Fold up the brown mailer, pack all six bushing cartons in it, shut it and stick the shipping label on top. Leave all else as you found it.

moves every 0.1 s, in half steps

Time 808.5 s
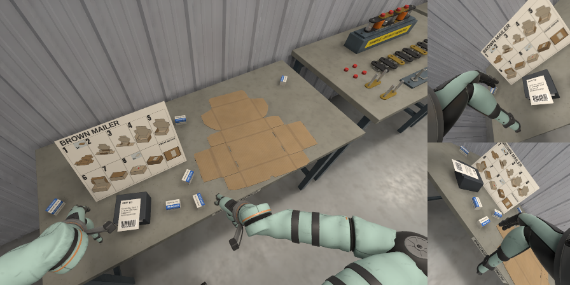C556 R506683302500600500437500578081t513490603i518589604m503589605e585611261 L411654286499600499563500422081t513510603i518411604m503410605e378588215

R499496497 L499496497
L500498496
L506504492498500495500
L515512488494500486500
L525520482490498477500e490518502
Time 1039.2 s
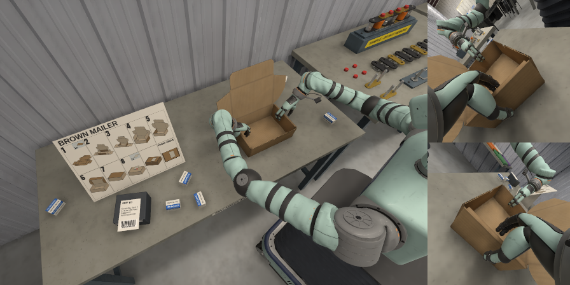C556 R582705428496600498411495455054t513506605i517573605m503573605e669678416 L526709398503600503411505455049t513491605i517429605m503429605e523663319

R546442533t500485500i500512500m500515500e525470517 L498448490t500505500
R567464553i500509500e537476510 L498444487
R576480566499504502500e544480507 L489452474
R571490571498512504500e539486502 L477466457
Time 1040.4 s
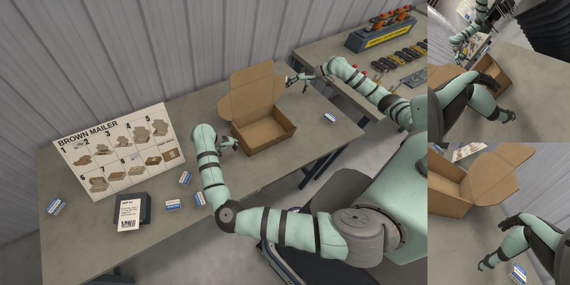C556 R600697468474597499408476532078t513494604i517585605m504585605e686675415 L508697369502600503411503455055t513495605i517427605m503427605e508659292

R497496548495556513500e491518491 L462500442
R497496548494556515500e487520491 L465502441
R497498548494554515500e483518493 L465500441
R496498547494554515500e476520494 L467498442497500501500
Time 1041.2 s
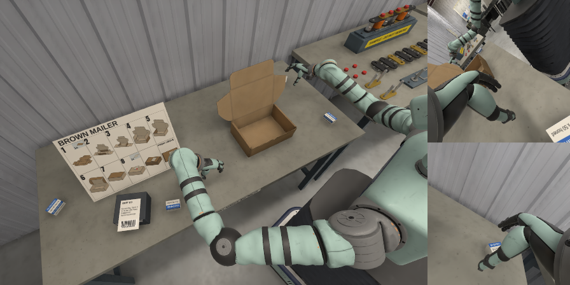C556 R599698490461591515464469588078t513494604i517585605m504585605e676683412 L493697345500600502411501455055t513495605i517427605m503427605e505656272

R496494547495556513500 L466498444
R494492546495556513500 L469496446
R494494546495556513500 L474498450
R494496546495556513500 L477498454499500502500
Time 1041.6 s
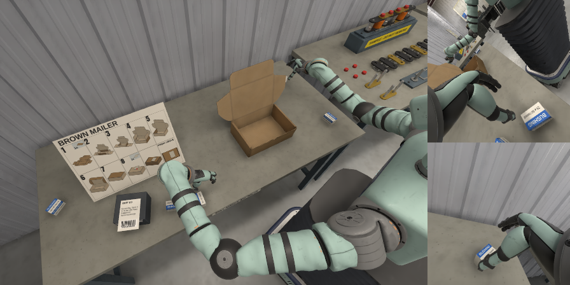C556 R598697503461587528511474596078t513494604i517585605m504585605e662683412 L485697332500600502411501454055t513495605i517427605m503427605e505653265

R493498548495556513500 L479496458
R492496546496552512500 L483494464
R493494526499532506500 L490494479
hold
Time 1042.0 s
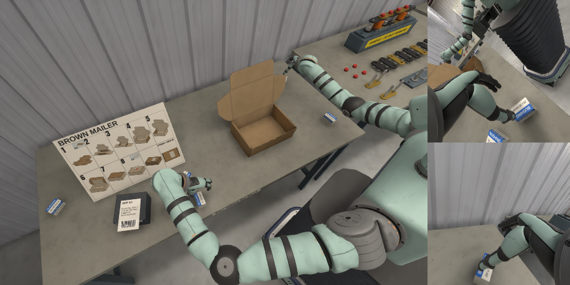C556 R597697511464586536540479589078t513494605i517585605m504585605e647677414 L481696326500600502411500455055t513495605i517427605m503427605e505652261

R501496498500502500500
hold
L503498499
R501496498
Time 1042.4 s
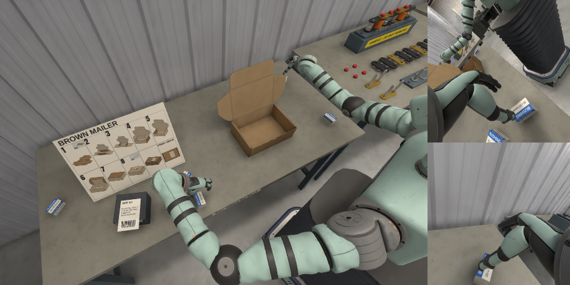C556 R597697511464586537541479589078t513494605i517585605m504585605e647676414 L482696326500600501411500455055t513495605i517427605m503427605e505652261

hold
R503494499 L503496499
L504496500
hold
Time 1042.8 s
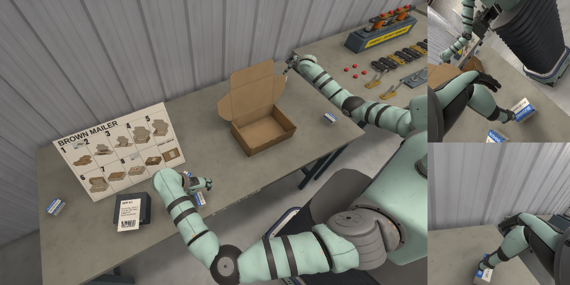C556 R597697511465586537541479589078t513494605i517585605m504585605e647676414 L482696326500600501411500455055t513495605i517427605m503427605e505652261

hold
hold
R504520497502502501500 L498522499499502502500
R505544496 L495548502499506502500
R505558494500502500500 L495560502500508500500
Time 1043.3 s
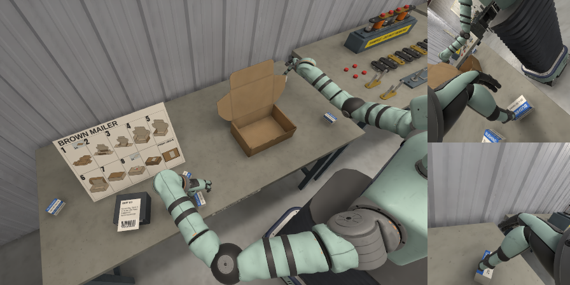C556 R598702511465586538542478588078t513494605i517585605m504585605e647678413 L481702326499600501410500456055t513495605i517427605m503427605e505655263

R505562494500504500500 L496562500500506500500
R504558493 L496556498499504502500
R504548493 L497548496
R505538496 L501540498
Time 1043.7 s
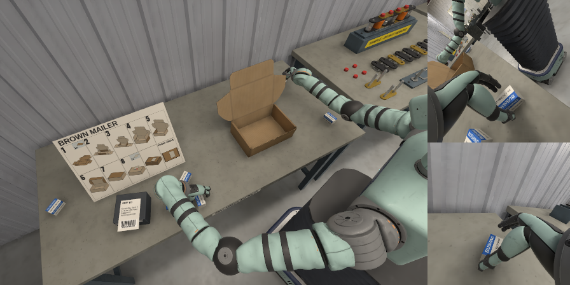C556 R598715510465586538543478588078t513494605i517585605m504585605e647680411 L479715326500600501409500460055t513495605i517427605m503427605e507662268

R505528498 L503530499
R504514497 L503514499
hold
R504498497
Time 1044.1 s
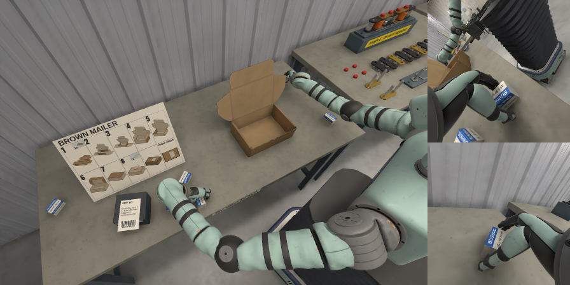C556 R598720510465586538543478588078t513494605i517585605m504585605e646680411 L479720326499600501409500459055t513495605i517427605m503427605e508664269

hold
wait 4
L503494499
hold
hold
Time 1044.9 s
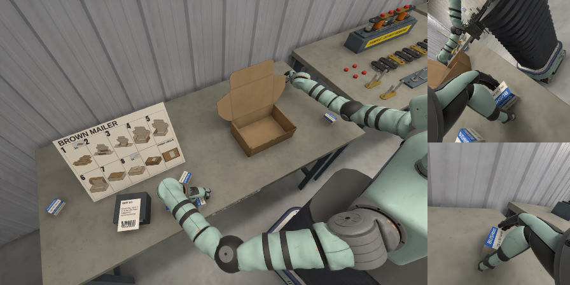C556 R598720510465586538543478588078t513494605i517585605m504585605e646680411 L479720326499600501409499460055t513495605i517427605m503427605e508664269

hold
Rt500506500i500494500m500494500 Lt500494500i500506500m500505500
Rt500511500i500489500m500488500 Lt500489500i500512500m500511500
Rt500511500i500489500m500488500 Lt500488500i500513500m500512500
Rt500510499i500490499m500488500 Lt500489500i500512500m500512500
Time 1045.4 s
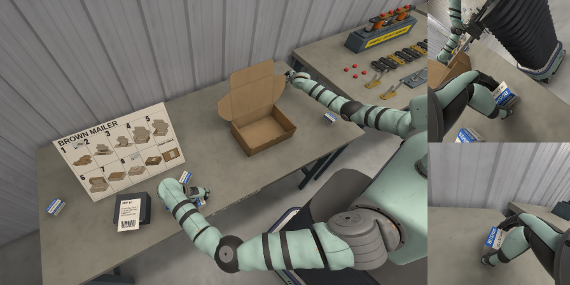C556 R598720510465586538543478588057t513504605i517574605m504574605e646680411 L479720326499600501409499460035t513485605i517438605m503437605e508664269

Rt500511500i500489500m500489500 Lt500490500i500511500m500512500
Rt500505500i500498500m500499500 Lt500495500i501500500m500502500
Rt500516499i500493500m500497499 Lt501491498i500505499
Rt501527497i500487499m500494499 Lt502480494i500510496m500503497
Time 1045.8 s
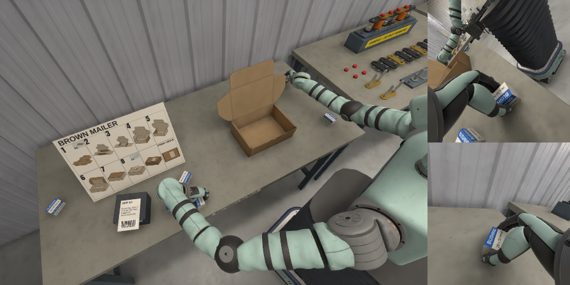C556 R598720510465586538543478588054t513506605i517572605m504572605e646680411 L479720326499600501409499459029t513482605i518440606m503440605e508664269

Rt501529496i500485499m500492499 Lt502474491i499516495m500507497
Rt502529495i500482498m500489498 Lt502476492i499516495m500508497
Rm500488498 Lt502474491i499519494m501511497
L502496501
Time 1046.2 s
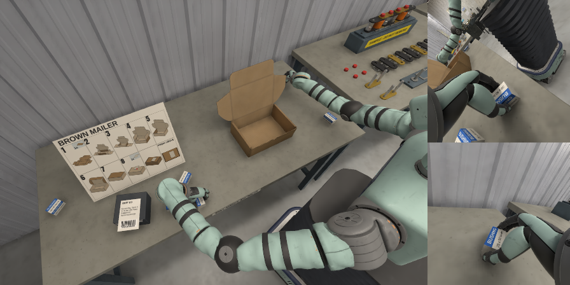C556 R598720510465586538543479588052t513507605i518572605m504572605e646680411 L479720326499600501409499459027t513480604i517441605m503440605e508664269

hold
L503496499m500510497
R501484498 L503484499
R501462498 L502462501
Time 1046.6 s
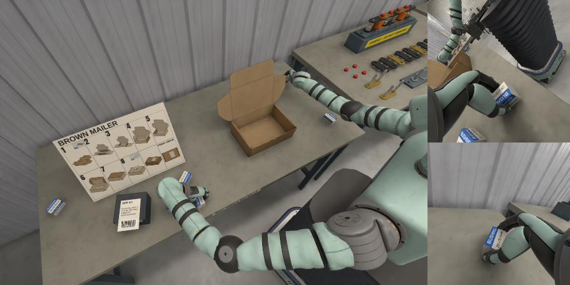C556 R598718510465586538543478588052t513507605i518571605m503572605e646680411 L479718326499600500409499460027t513481604i517441605m503441605e508663269

R501438494500496500500e515500506 L506440505
R507418483500488500500e530510502 L512424508
R512420468503472499500e547520497 L526424523
R514440455504454497500e569524493 L547438549
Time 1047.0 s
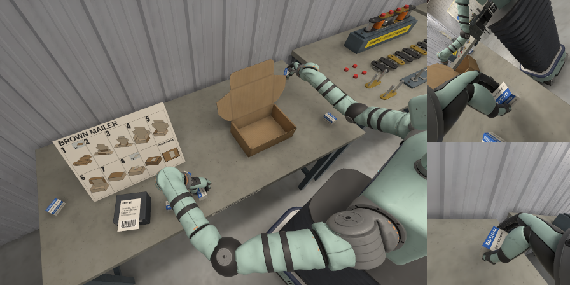C556 R599702505461586533529477593051t513508605i518571605m503571605e654683411 L483703331499600500409499459027t513481605i517441605m503441605e506657267

R518462448504444497500e581520495 L563456566501498498500
R519478447504442497500e587512498 L572474574
R518482448504440497500 L576480575
R516486447504440497500 L578482576500498500500
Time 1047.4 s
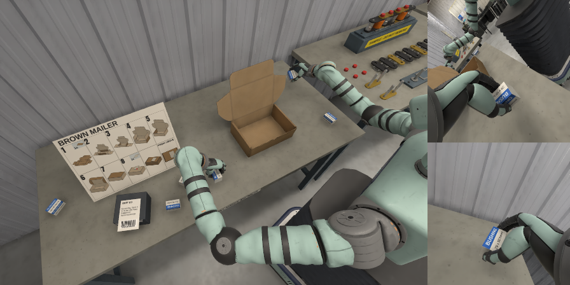C556 R602698493453586517486474595051t513508605i518571605m503571605e673686410 L499698348499600500409499459027t513481605i517441605m503441605e505657273

R518484444504440497500 L576478575
R517484441503440499500 L574478574503498499500
R512484438503440499500 L576482575503498499500
R507488434502440496500 L578488576
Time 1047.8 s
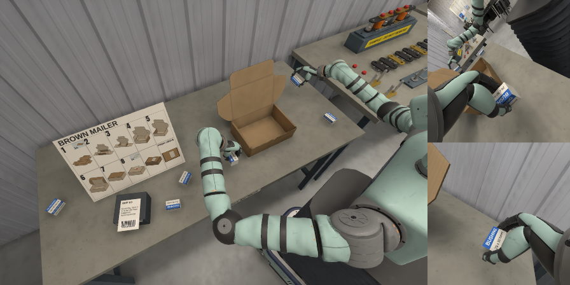C556 R605696479452587498445472579051t513508605i518571605m503571605e687682410 L515695365499600500410499457027t513481605i517441605m503441605e506658285

R500488430502442496500 L577488578500496500500
R491484426504442497500 L573486576
R483482419504440497500e490496506 L571484575503498499500
R476482416502440496500 L570482577
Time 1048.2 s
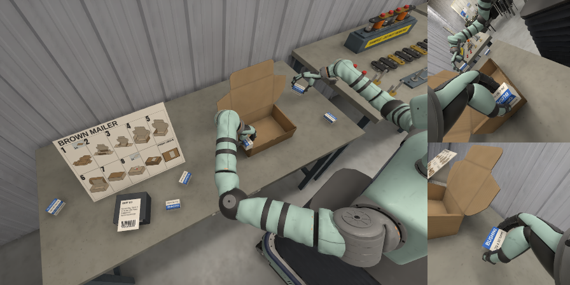C556 R602694462460589480416472547051t513508605i518571605m503571605e691680411 L532692383499600500410499456027t513481605i517441605m503441605e511659301

R473482414502440496500 L571492575503498499500
R474484412504440497500 L570512573
R473484409504440497500 L555540558502498501500
R471484408502442496500 L532572534
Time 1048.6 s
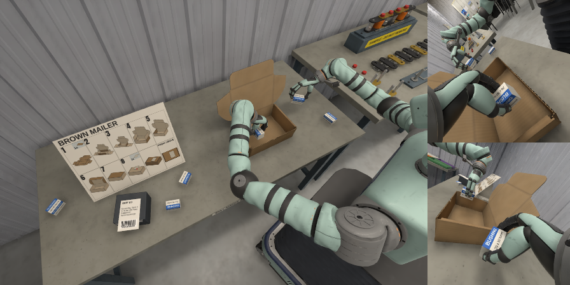C556 R597692443474591468404474504051t513508605i518571605m503571605e686678414 L545699398499600500411499455027t513481605i517441605m503441605e520660316

R470484410502444496500 L511588514
R474484412502446496500 L502584501
R479484424501454498500 L500568496
R485488443501466498500 L501548494
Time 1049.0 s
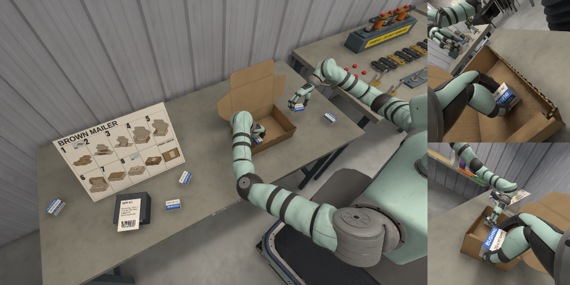C556 R592690425489592463408476468051t513508605i518571605m503571605e679676417 L546716399500600500411500455027t513481605i517441605m503441605e526669318

R490490463501478498500 L501528494
R495492484500490500500 L500510496
R498494495
hold
hold
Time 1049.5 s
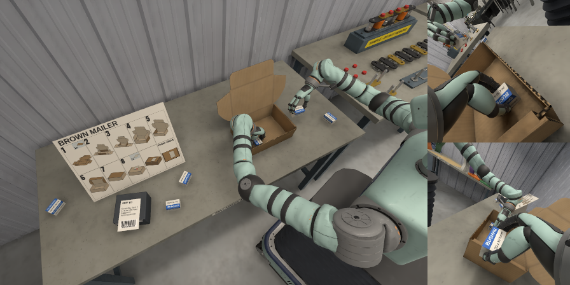C556 R591690422492592462410477462051t513508605i518571605m503571605e676675417 L546719399499600501411500455027t513481605i517441605m503441605e527671318

hold
hold
R497496496
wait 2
R500496496
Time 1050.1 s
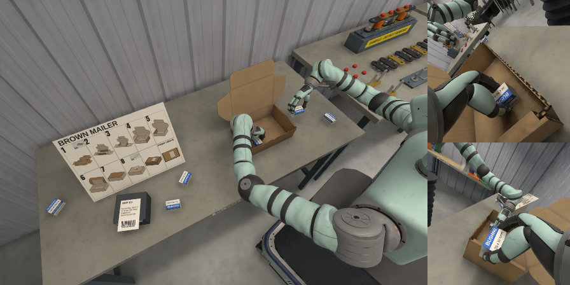C556 R591690422492592462410477462051t513508605i518571605m503571605e676675417 L546719399499600501411500455027t513481605i517441605m503441605e527671318

hold
Lt501480494i500514496m500507498
Lt500493498i500505499m500503499
L498500495t500501500i500499500m500499500
Lt500501500
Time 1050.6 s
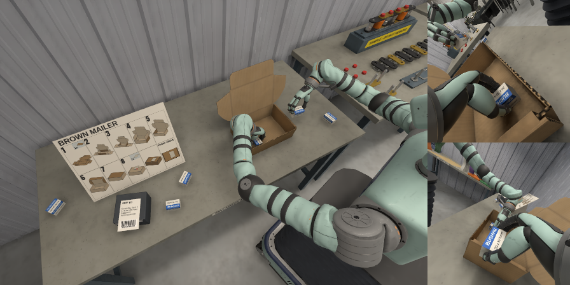C556 R591690422492592462410477462051t513508605i518571605m503571605e676675417 L546719399499600501411500455029t513482604i517441605m503440605e527671318

Lt500501500i500498500m500498500
Lt500502500i500498500m500498500
Lt500506500i500494500m500494500
Lt500507500i500492500m500492500
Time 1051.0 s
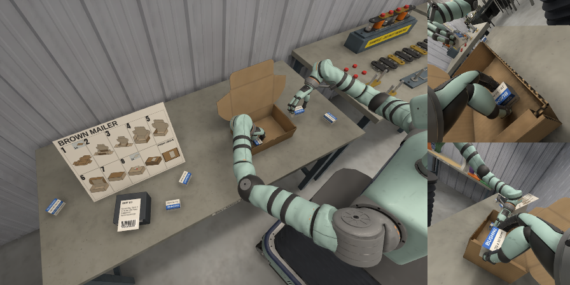C556 R591690422492592462410477462051t513508605i518571605m503571605e676675417 L546719399499600501411500455038t513486605i517436605m503436605e527671318

Lt500504500i500494500m500494500
R501496498 Li500498500m500499500
R497496496 L501494498m500501500
R478496486 L501478498
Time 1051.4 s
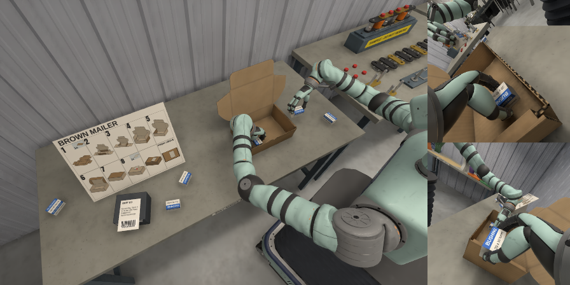C556 R590690422492592462410477462051t513508605i518571605m503571605e676675417 L546718399499600500411500454044t512489604i517432605m503433605e527671318

R457496473 L500456496
R440496464e444512496 L500438496
R427498458 L501426494
R421498457 L495416488
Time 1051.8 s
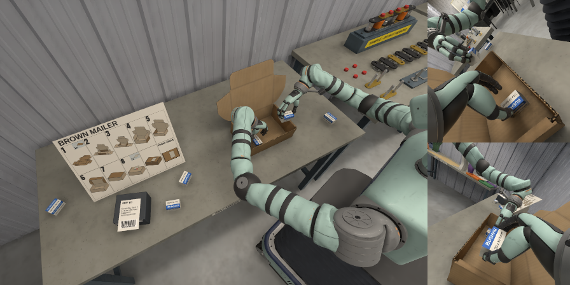C556 R576691414493592462410477462051t513508605i518571605m503571605e665677417 L546704398499600501411499454044t512489604i517432605m503433605e523666317

R420504459 L481410484
R428524460 L457428473
R444548464 L434450466
R469568477 L426468460
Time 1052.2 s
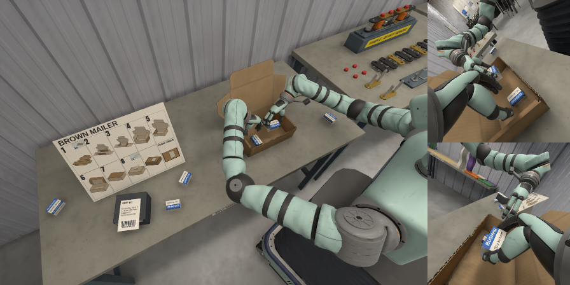C556 R561699406493592462410477462051t513508605i518571605m503571605e652680413 L534691392499600501411500454044t512489604i517432605m503433605e516658313

R491578491i499482497m501489498 L427482458
R502572496 L434490461
R504560497 L447494468
R504544497 L470496480
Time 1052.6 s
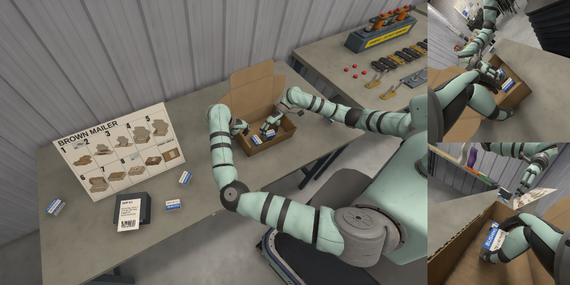C556 R561715406492592462410477462050t513508605i517570605m504571605e651687407 L521689385500600501411500454044t512489604i517432605m503433605e512656306

R501532498
R501516498 L501498498
hold
hold
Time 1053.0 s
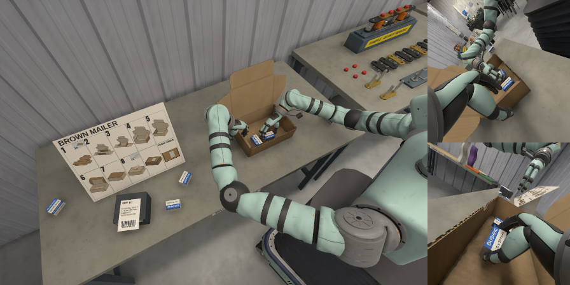C556 R561718406492592462410477462051t513508605i517571605m504571605e651688406 L520689385499600501411500455044t512489604i517432605m503433605e512655306

hold
Rt500514499i499491500m500495500 L476498485500478500500t500506500i501495500m500494500
Rt499500500i500499500m500499500 L452498471500456500500
R502488496t500499500i500501500m500501500 L443498462502448501500e475498431
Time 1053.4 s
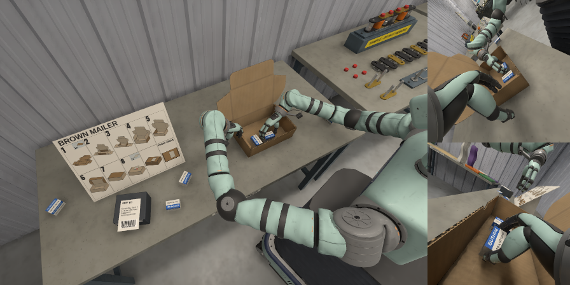C556 R561718406492592462410477462053t513507605i517572605m504572606e651688406 L513690381499600500423500436053t512493605i518428605m503428605e509656299

R504474497t500498500i500501500m500501500 L440498460502444501500i500498500
R504460497t501499500i500502500m500502500e496492507 L438498459500444500500
R503454499t500498500i500503500m500503500 L437500461500444500500
R501450498t500493500i500507500m500507500 L436500462500444500500
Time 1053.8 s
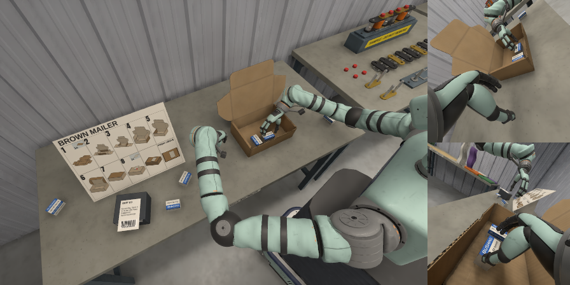C556 R561709406492592463410477462057t513505605i517574605m504575606e651686407 L499690372499600500457500409055t512495605i518427605m503427605e505655283

R502444501t500494500i500505500m500505500 L435496464500444500500
R509442505501502498500t500496500 L437496465500444500500
R516442508504506497500 L439498466502444501500
R525446513506510497500 L441500465502446501500
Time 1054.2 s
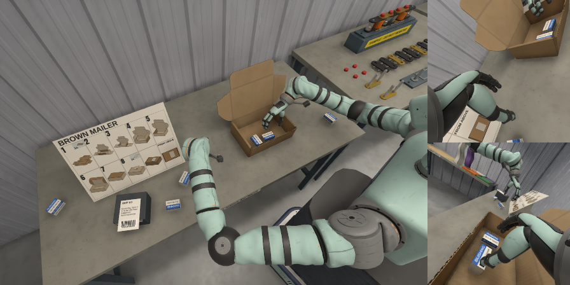C556 R563697407492593465409479465067t513499605i517579605m504579606e653681412 L484690364499600500500500400055t512495605i518427605m503427605e504652272

R531452518506514497500 L442500463499446502500
R543468527509518496500 L441500462499444502500
R554482535513520493500 L441498462500444500500
R557492538514522491500e554492510 L442498463500444500500
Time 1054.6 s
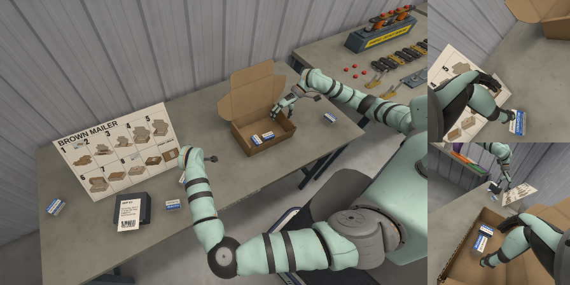C556 R573691414492596475404486477067t513499605i517579605m504579606e663677417 L470691356500600500542500409055t512495605i518427605m503427605e504649265

R556496540514524491500e552494504 L441498462499444502500
R557500538515524492500 L438498463499444502500
R556502536515522492500 L436500462499444502500
R552502534514522491500 L435500464499444502500
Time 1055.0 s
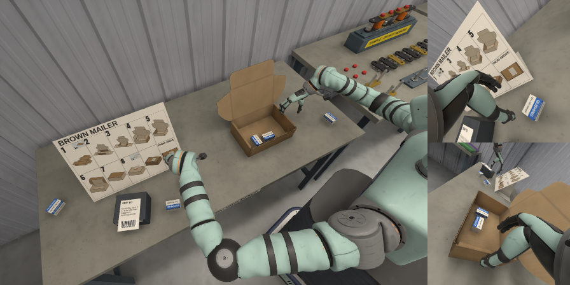C556 R585692423494599487400493494067t513499605i517579605m504579606e676675417 L455691348500600499576500435055t512495605i518427605m503427605e504646264

R550500533513522493500 L435498464499444502500
R545498530513520493500 L434500461499444502500
R542498528513520493500 L436500462499444502500
R539498525510518494500e527494496 L439500466499444502500
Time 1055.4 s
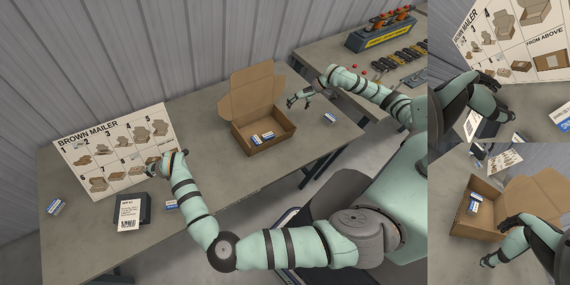C556 R595692431498600497401498510067t513499605i517579605m504579606e686672417 L440692339500600500596500473055t512495605i518427605m503427605e503646268

R535496520509514496500 L445496471499450502500
R520496513506508497500 L468496483499470502500
R507496504 L492498494
hold
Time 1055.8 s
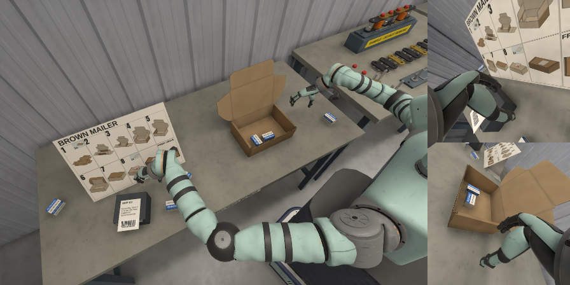C556 R598692433500600501401500515067t513499605i517579605m504579606e689671417 L434692336500600499600500492055t512495605i518427605m503427605e503647274

hold
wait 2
R503498499
R504498500
hold
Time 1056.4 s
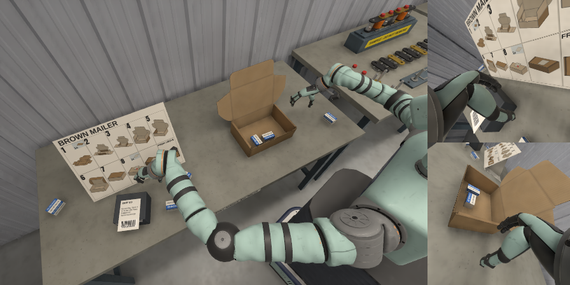C556 R599692433500600501401500515067t513499605i517579605m504579606e690671417 L434692336500600499600500492055t512495605i518427605m503427605e503647274

hold
hold
B500503499
B502511497
B504523494
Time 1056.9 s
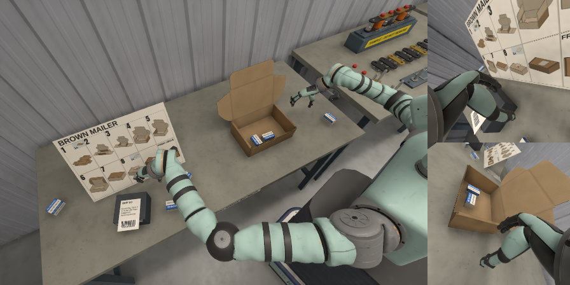C556 R598692433499600500401499515067t513499605i517579605m504579606e688671415 L433691336499600499600501491055t512495605i518427605m503427605e501647273

R494496495 B506535491
L491504491 B508545488
B510552486
B511558485
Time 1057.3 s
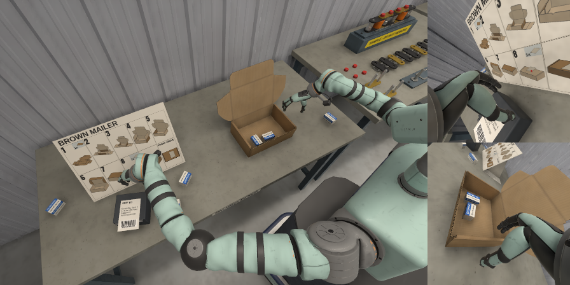C556 R585692424500600501402500518067t513499605i517579605m504579606e675671404 L417692333500600499599500488055t512495605i518427605m503427605e484647268

B511561485
B511561484
B511558485
B510553486
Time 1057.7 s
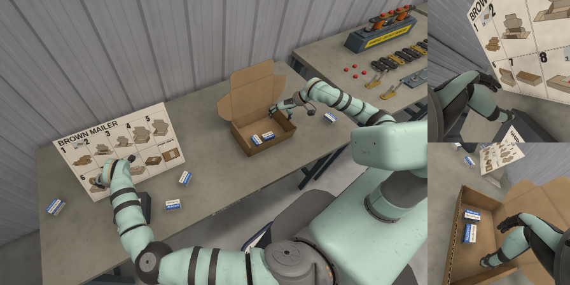C556 R568692412500600501403500523067t513499605i517579605m504579606e657671388 L395692329500600499599500483055t512495605i518427605m503427605e459647262

B508545488
B506536491
B504525494
B502513496
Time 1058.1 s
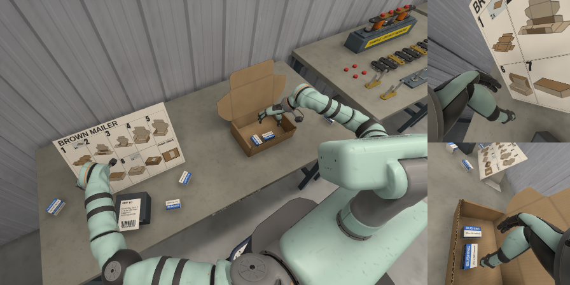C556 R557692406500600501403500526067t513499605i517579605m504579606e646671378 L382692328500600499598500480055t512495605i518427605m503427605e443646258

B501507498
B501512497
B501524494
B502536491
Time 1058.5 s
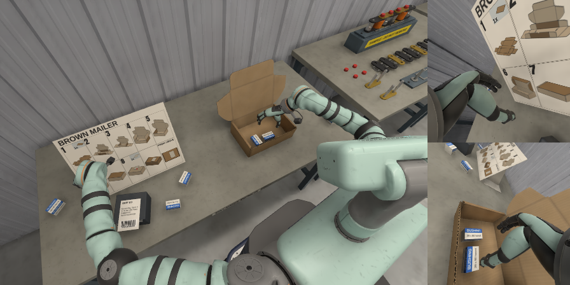C556 R555693404499600500404499527067t513499605i517579605m504579606e641671374 L379690328499600499598501479055t512495605i518427605m503427605e438647256

B503547488
B504555486
B504559485
B504561484
